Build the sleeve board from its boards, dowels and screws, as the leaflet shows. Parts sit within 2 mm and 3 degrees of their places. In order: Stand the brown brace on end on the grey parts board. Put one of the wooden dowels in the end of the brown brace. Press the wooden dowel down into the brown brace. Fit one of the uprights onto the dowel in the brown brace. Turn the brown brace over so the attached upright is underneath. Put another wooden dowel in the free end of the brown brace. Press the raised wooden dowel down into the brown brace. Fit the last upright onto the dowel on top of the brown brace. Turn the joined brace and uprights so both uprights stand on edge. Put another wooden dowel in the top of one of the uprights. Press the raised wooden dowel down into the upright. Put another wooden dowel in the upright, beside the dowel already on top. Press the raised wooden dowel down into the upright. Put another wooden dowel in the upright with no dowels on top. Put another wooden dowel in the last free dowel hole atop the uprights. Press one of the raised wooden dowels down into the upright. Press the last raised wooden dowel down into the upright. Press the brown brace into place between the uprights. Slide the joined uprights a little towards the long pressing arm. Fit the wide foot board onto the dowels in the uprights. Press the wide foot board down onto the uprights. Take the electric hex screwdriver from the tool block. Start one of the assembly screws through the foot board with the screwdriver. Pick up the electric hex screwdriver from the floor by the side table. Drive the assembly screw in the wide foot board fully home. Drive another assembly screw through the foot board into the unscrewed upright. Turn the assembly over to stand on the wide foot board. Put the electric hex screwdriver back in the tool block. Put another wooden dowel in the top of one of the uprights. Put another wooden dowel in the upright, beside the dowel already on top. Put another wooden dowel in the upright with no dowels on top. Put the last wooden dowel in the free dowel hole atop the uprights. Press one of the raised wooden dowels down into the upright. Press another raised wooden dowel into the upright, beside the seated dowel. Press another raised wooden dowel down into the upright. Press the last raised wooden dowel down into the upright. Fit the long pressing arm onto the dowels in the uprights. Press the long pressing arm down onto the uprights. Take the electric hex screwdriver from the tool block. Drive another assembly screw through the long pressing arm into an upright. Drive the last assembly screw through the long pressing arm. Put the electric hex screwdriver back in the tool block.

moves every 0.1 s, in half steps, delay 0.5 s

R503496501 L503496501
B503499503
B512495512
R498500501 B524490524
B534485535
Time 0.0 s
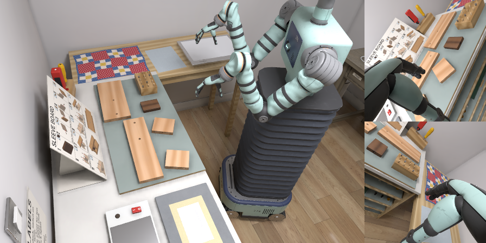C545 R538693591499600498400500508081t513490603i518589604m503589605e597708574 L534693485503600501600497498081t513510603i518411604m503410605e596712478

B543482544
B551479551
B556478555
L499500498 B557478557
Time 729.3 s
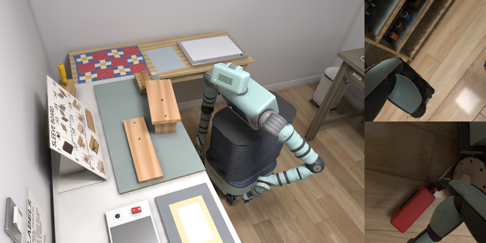C545 R538948603435574518570568478081t512469589i518611589m504612590e555828612 L613884470531595508592468521000t518463568i515461604m505463562e684793472

R484478505
R484478505i499500500
R482476506i500501500m500501500
R481476507
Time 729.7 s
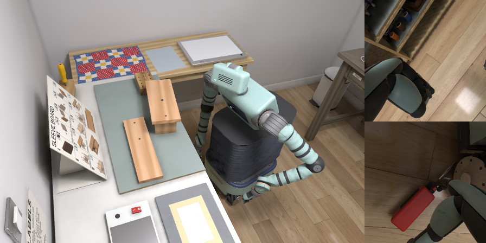C545 R535945604435574519570568478081t512469589i518611589m503610591e555827617 L613884470531595508592468521000t518463568i515461604m505463562e684793472

R480478505
R481480504
R481480504
R482480506
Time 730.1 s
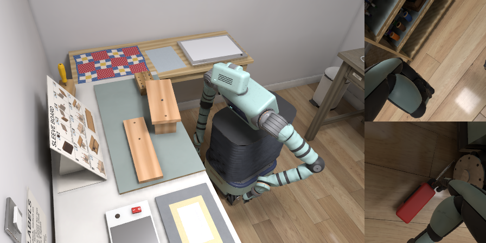C545 R532941605435574519570568478081t512469589i517610589m503610591e554825624 L613884470531595508592468521000t518463568i515461604m505463562e684793472

R484482505
R486486504
R488488503
R490490503
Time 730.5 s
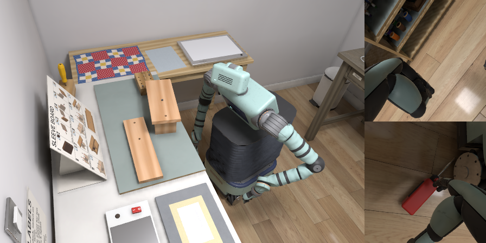C545 R527937606435574519570568478081t512469589i518610590m503611591e551823630 L613884470531595508592468521000t518463568i515461604m505463562e684793472

R492492502
hold
hold
hold
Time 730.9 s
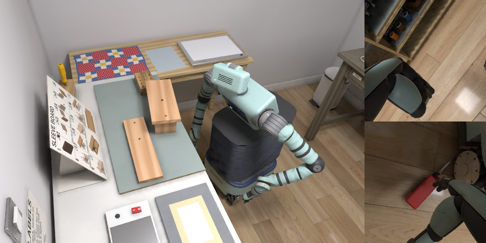C545 R524934606435574518570568478081t512469589i518610590m503611591e549821633 L613884470531595508592468521000t518463568i515461604m505463562e684793472

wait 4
R504498500
R509500499
R512504497500498500500
R519508496
R523510496
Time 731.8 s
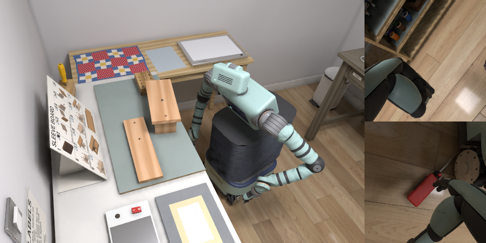C545 R524933606435573519570568478081t512469589i518610590m503611591e549821633 L613884470531595508592468521000t518463568i515461604m505463562e684793472

R525510495
R526512496
R526512494
R525512495500498500500
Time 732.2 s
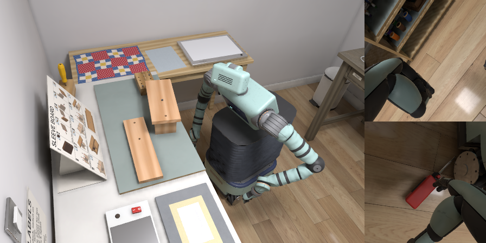C545 R526935606435573518570568479081t512469589i518610590m503611591e551821632 L613884470531595508592468521000t518463568i515461604m505463562e684793472

R526514494
R525514495
R523516496
R519520496
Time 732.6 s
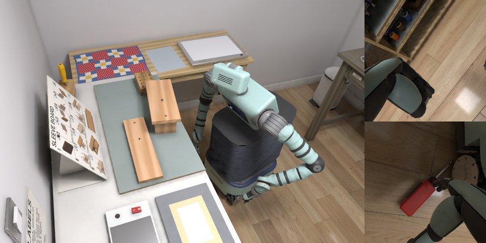C545 R532938605434573518570568479081t512469589i518610590m503611591e554823629 L613884470531595508592468521000t518463568i515461604m505463562e684793472

R510522497
R503524498
R500522500
R500514500
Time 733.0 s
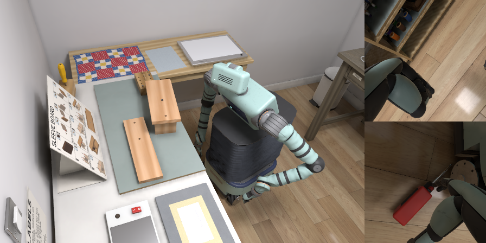C545 R538942603434573517570568479081t512469589i518610590m503611591e557825624 L613884470531595508592468521000t518463568i515461604m505463562e684793472

R502506499
R500502500
hold
R497498502500498500500
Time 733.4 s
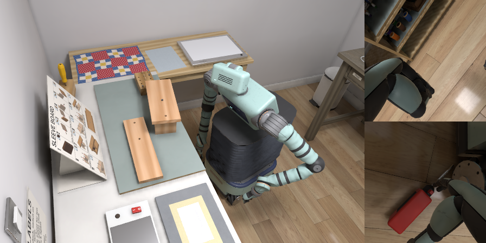C545 R539948603434573517570568479081t512469589i518610590m503611591e556828614 L613884470531595508592468521000t518463568i515461604m505463562e684793472

R495498503
R494498501
R496498500
R495498503
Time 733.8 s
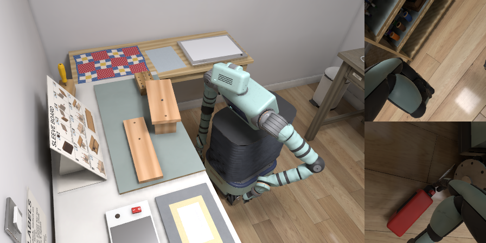C545 R539949603434573517570568479081t512469589i518610590m503611591e556829611 L613884470531595508592468521000t518463568i515461604m505463562e684793472

R495498503
R497498502
hold
R498496501
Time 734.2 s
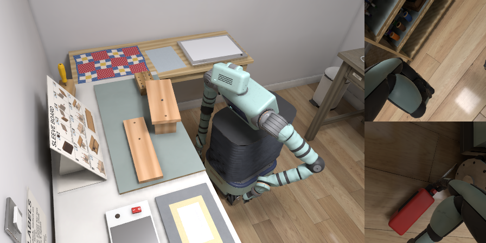C545 R537949603434573517571568480081t512469589i518610590m503611591e555829611 L613884470531595508592468521000t518463568i515461604m505463562e684793472

Rm500498501
hold
Rm501497501
hold
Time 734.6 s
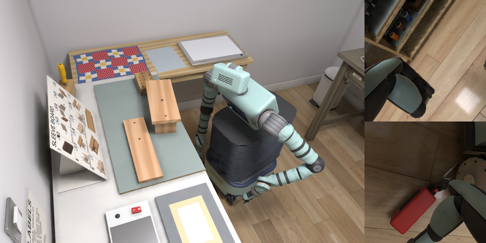C545 R537949604434574517571568480081t512469589i518610590m503612590e554829611 L613884470531595508592468521000t518463568i515461604m505463562e684793472

hold
Rm501497502
hold
hold
Rm500497502
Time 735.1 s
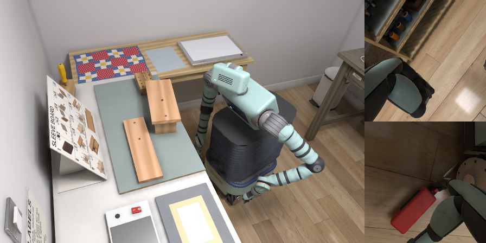C545 R537949604434574517571568480081t512469589i518610590m503612590e554829611 L613884470531595508592468521000t518463568i515461604m505463562e684793472

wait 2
Rm500496502
hold
R497496499
R497494499
R498494501
R497496502m500498501
R497496502
R497494502m500499500
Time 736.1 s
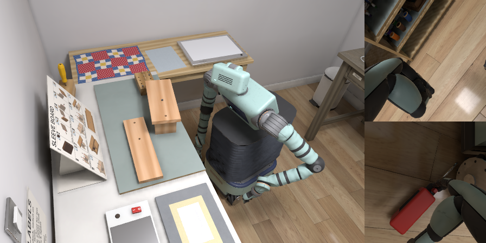C545 R536949604434574517571568480081t512469589i518610590m504610591e554829612 L613884470531595508592468521000t518463568i515461604m505463562e684793472

hold
R497496499i500498501m501500500
Rm501501500
R500496500
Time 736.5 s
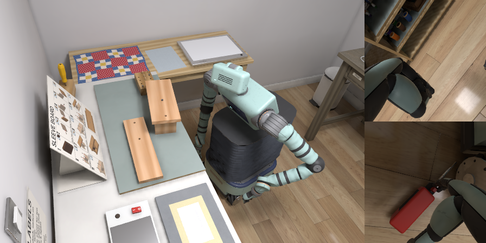C545 R536948604434574517571568480081t512469589i518611589m503609591e554828613 L613884470531595508592468521000t518463568i515461604m505463562e684793472

Ri499498502
Rm501501500
Ri498497502m501501499
hold
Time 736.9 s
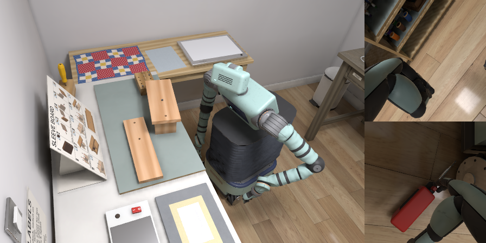C545 R535948604434573517571568480081t512469589i519611589m503609592e554828614 L613884470531595508592468521000t518463568i515461604m505463562e684793472

Rm501501499
Rm501501499
hold
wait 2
R500496500m500500501
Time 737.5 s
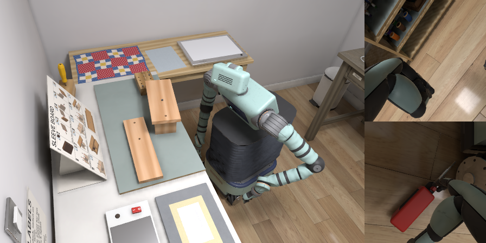C545 R535947604434574517571568480081t512469589i518610590m503610591e554828614 L613884470531595508592468521000t518463568i515461604m505463562e684793472

R503492501
R503488501
R502484499
R498482501i500501500
R494484501i501502499
R488488500501498502500
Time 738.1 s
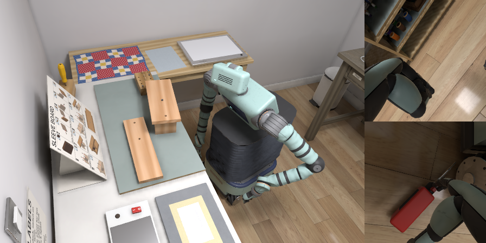C545 R536947604434574517571568480081t512469589i517609590m504611591e554828616 L613884470531595508592468521000t518463568i515461604m505463562e684793472

R487490501
R487490501499498503500
R488490503
R488488503499500503500
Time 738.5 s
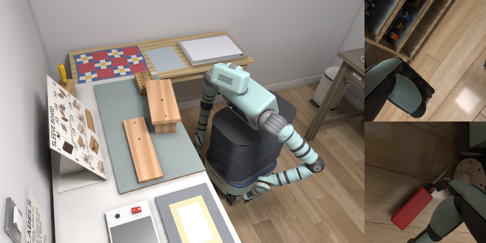C545 R535944604434574517571568480081t512469589i517610590m504611591e554826621 L613884470531595508592468521000t518463568i515461604m505463562e684793472

R488488503
R491492501501498502500
R495494499
hold
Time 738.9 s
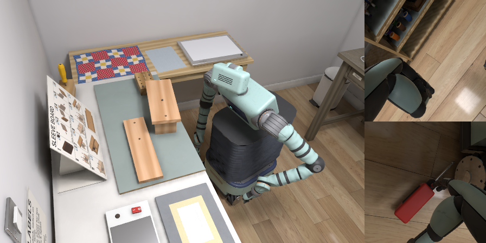C545 R532942604433573516570569481081t512469589i518610590m504611591e553825623 L613884470531595508592468521000t518463568i515461604m505463562e684793472

hold
hold
hold
hold
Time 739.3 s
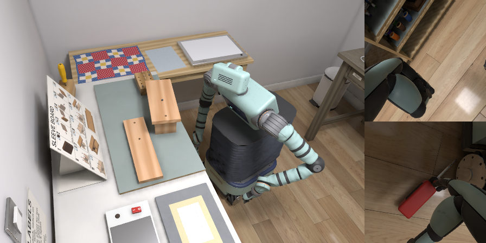C545 R530940604432572516569570482081t512469589i518610590m504611591e553825625 L613884470531595508592468521000t518463568i515461604m505463562e684793472

Rt504502502
Rt527519509i501503498m499503500
Rt550548505i503506496m500506500
Rt553576489i504508493m500514497
Rt527590471m500514495
Rt491579466i502505495m500508497
Rt477550476
Rt480522491m500502499
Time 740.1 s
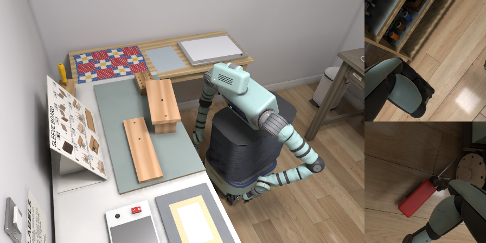C545 R530940604432572516569570482081t537484597i519613588m504614591e553825625 L613884470531595508592468521000t518463568i515461604m505463562e684793472

Rt489508497
Rt493503500m500501499
R498500501t495502501
Rt498501500m500500499
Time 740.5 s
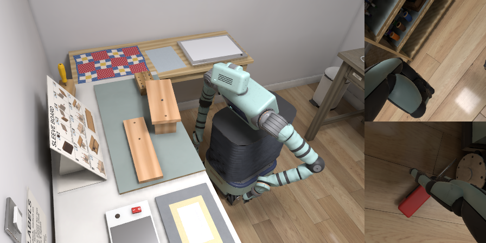C545 R530940604432572516569570482033t559579565i522620581m504627587e553825625 L613884470531595508592468521000t518463568i515461604m505463562e684793472

R499500498m500500499
hold
R500500500
R500502500
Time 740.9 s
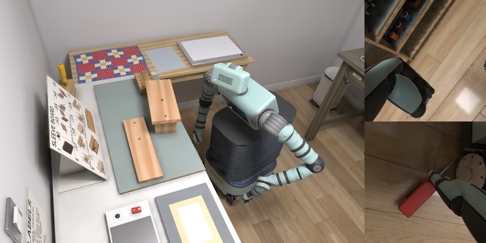C545 R530940604432572516569570482025t547587563i522621581m504629586e552825625 L613884470531595508592468521000t518463568i515461604m505463562e684793472

hold
R500500500
hold
R500500500
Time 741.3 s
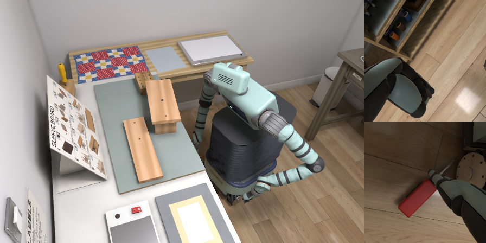C545 R530941604432572516569570482025t547587562i522621581m504628585e552825624 L613884470531595508592468521000t518463568i515461604m505463562e684793472

R501502502
R501504502
R500504500
R500504500
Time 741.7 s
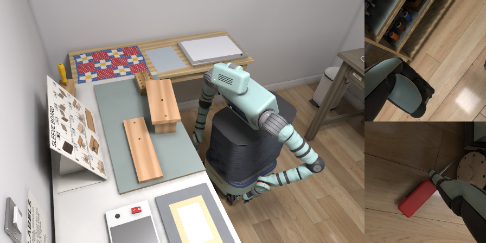C545 R530942604432572516569570482025t547587562i522621581m504628585e552825623 L613884470531595508592468521000t518463568i515461604m505463562e684793472

R500506500
R501506502
R500504500
R499504498
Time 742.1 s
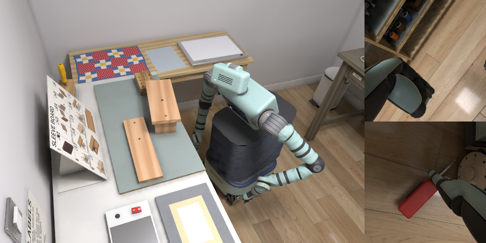C545 R530943604432572516569570482025t547587562i522621581m504628585e552826622 L613884470531595508592468521000t518463568i515461604m505463562e684793472

R500502500
hold
hold
hold
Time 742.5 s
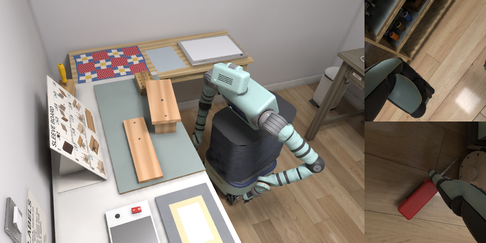C545 R530944604432572516569570482025t547587562i522621581m504628585e552827619 L613884470531595508592468521000t518463568i515461604m505463562e684793472

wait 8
R501500502
hold
R501500502m500499501
hold
R500500500
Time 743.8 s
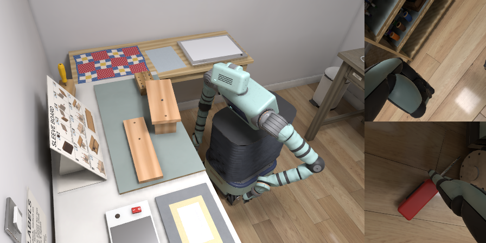C545 R530945604432572516569570482025t547587562i522621581m504628585e551827618 L613884470531595508592468521000t518463568i515461604m505463562e684793472

R498502501m501500501
R499502503
R500502500m501499501
R500502500m501501500
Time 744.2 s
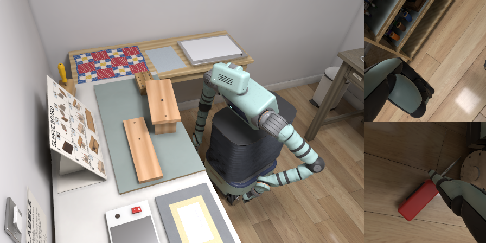C545 R530946604432572516569570482025t547587562i522621581m503628586e551827617 L613884470531595508592468521000t518463568i515461604m505463562e684793472

R501502502
Rm501501499
R503500501m502501498
Rm502501498
